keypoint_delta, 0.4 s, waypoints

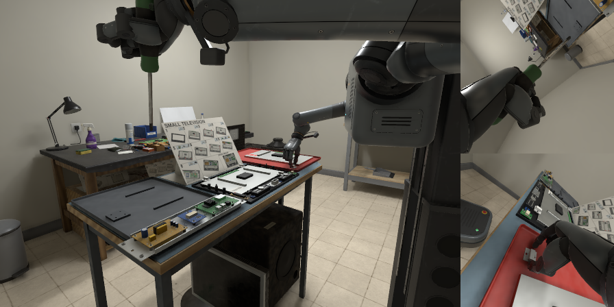R 325 345 1280, -2 100 -2, -73 -3 -68, 17, tips 16 23 124, 26 70 125, 6 44 75, -13 40 67. L -190 -83 391, -98 12 -12, 11 -13 -99, 0, tips 23 -36 94, 25 -44 66, 6 -38 65, -13 -38 60. Base. Camera 370, 0 22 98, 100 1 0

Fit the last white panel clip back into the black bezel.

R500505499497499497504499504t500500499i500500500m500500500r500500500 L500500500501500499501500499t500499500i500499498m500501494r500500500 B500500500
